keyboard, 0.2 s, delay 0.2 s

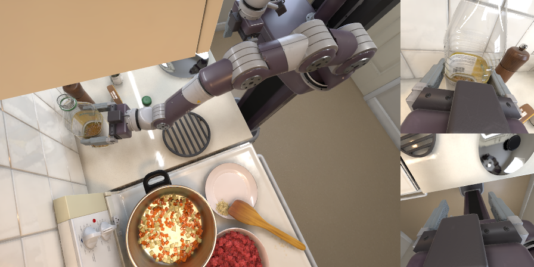R 189 483 475, 0 100 0, -38 0 92, 94. L -243 596 219, -98 18 -12, -12 0 99, 94. Camera 706, 15 93 33, 99 -16 0

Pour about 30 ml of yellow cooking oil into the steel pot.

L> a1 w1
